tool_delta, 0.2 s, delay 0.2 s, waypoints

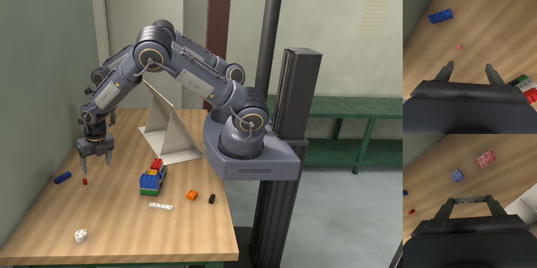R -401 522 1142, 0 100 0, 33 0 94, 79. L -353 551 854, -13 98 13, 74 1 67, 76. Base. Camera 1439, 2 43 90, 100 -4 0

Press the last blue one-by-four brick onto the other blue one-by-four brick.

R500500500500500500490 L556448532506508475500 B500500500
